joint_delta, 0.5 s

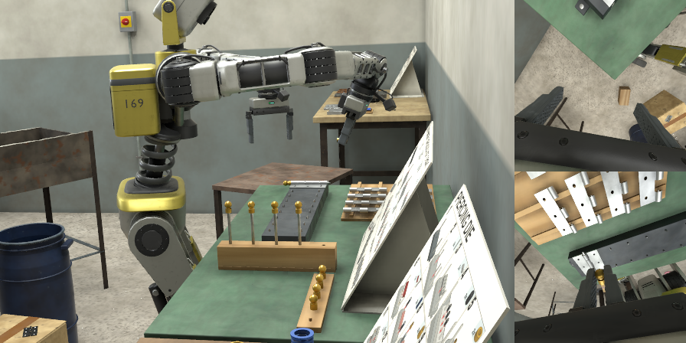R joints 95 10 -98 64 119 -90 -102, 464 -2 173, -34 16 -93, -43 -90 0, 13. L joints 90 77 -93 135 -92 88 -23, 307 276 143, 0 0 -100, -99 -17 0, 110. Torso joints 432. Base. Camera 21 -1816 511, 11 97 -22, 99 -12 -5

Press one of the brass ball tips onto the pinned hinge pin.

R499502501500501500498487 L500496500499500501502500 B500500578
